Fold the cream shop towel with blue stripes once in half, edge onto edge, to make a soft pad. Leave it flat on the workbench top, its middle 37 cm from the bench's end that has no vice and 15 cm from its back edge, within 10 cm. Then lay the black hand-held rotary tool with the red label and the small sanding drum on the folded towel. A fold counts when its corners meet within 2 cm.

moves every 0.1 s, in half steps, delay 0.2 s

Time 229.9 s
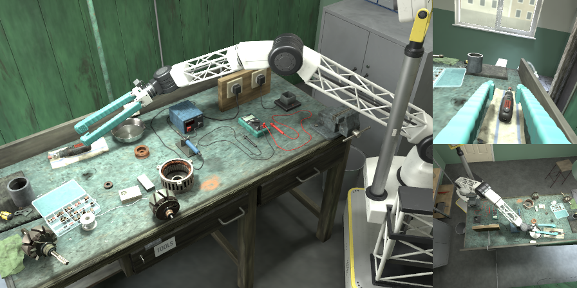C540 R363770602418536455450495586058e574689626

R585496443508496479500
R578504443508496479500
R569512447508496477500
R575502446508496479500
R581486448507498481500
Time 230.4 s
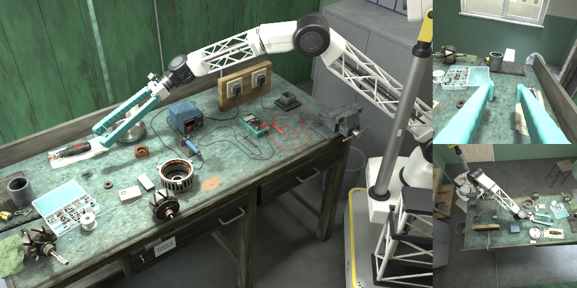C540 R385767588424548457449497586058e586670616

R575488455507498483500
R561494461506496485500
R551496465504496487500
R545490471503498488500
R535494479503498490500
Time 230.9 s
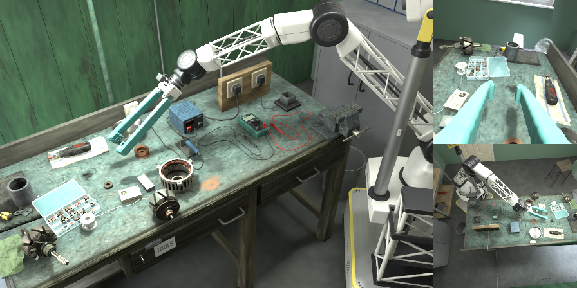C540 R404765576431560459448499585058e597658609

R523496484502498492500
R513496491
hold
hold
hold
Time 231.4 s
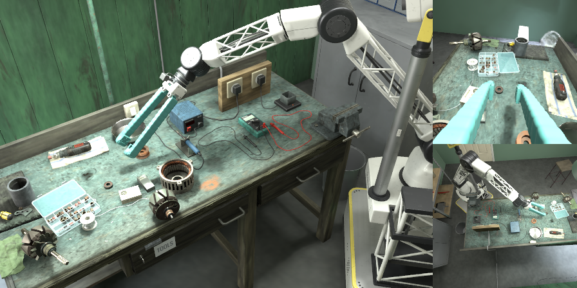C540 R409764572434564459447500585058e600654606

hold
hold
R502496499
R502492499
hold
hold
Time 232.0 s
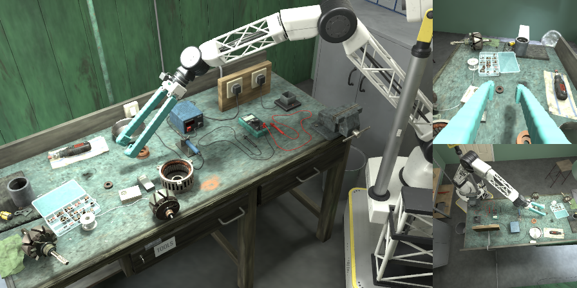C540 R410763572435564459447500585058e600654607

hold
hold
R507498496500496500540
R514498487500492500540
R518496480499490498540
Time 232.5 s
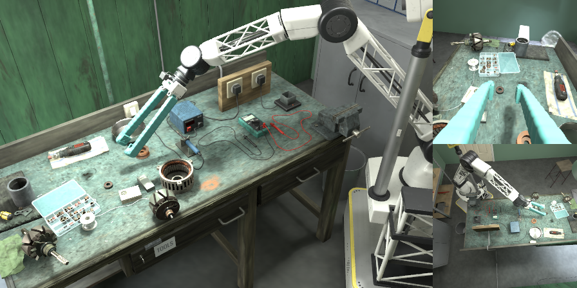C540 R410763572435564459446500584058e600654607

R522498473499486498540
R530498469499480498540
R536498462497476497540
R542496454495472495540
R548496449495470495540
